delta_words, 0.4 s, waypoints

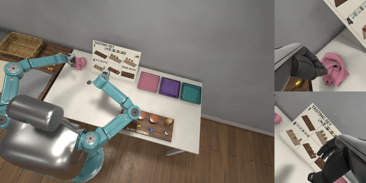R -140 988 605, 2 99 14, 14 -14 98, 50, tips 15 14 124, 21 79 125, 4 80 125. L -451 1119 831, 1 100 7, -20 7 -98, 0, tips 12 -51 122, 20 -45 123, 3 -53 127. Base. Camera 2051, 9 89 46, 100 -10 0

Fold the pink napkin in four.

R close 1t500500500i500500500m500500500 L left 2 down 17 away 4 tipaway 1t503515503i501488502m500495499 B500500500
